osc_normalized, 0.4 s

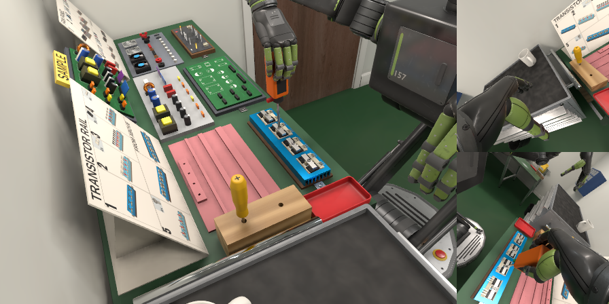R 388 -160 1023, 3 0 -100, 10 100 0, 36, tips 14 21 124, 20 71 125, 4 72 126, -13 72 121, -28 67 109. L 457 289 1124, 0 0 -100, -100 0 0, 96, tips 15 12 123, 21 -106 124, 4 -106 125, -13 -107 122, -28 -104 102. Base. Camera 814 425 1431, -30 -67 -68, -87 49 -10

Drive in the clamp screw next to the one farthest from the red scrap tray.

[0.000, 0.000, 0.000, 0.000, 0.000, 0.000, 0.56, 0.000, 0.000, 0.000, 0.000, 0.000, 0.000, 0.000, 0.000, 0.000, 0.000, 0.000, 0.000, 0.000, 0.000, 0.000, 0.000, 0.000, 0.000, 0.000, 0.000, 0.000, -1.00, 0.000, 0.000, 0.000, 0.000, 0.000, 0.000, 0.000, 0.000, 0.000, 0.000, 0.000, 0.000, 0.000, 0.000, 0.000, 0.000, 0.000, 0.000]
